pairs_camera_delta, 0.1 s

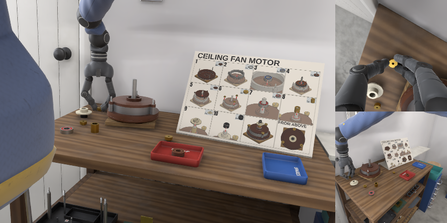R -273 -25 1268, -6 96 26, 99 2 16, 11, tips 0 -16 176, 15 16 178, -15 20 178. Base. Camera 350, 7 -96 -26

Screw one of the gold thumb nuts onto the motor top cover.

position x=+2 y=-9 z=-3 rotation rx=+0.0 ry=-1.0 rz=-0.2 grip=-11 thumb thumb_x=+0 thumb_y=+11 thumb_z=-5 index index_x=+0 index_y=-8 index_z=-3 middle middle_x=+0 middle_y=-8 middle_z=-3
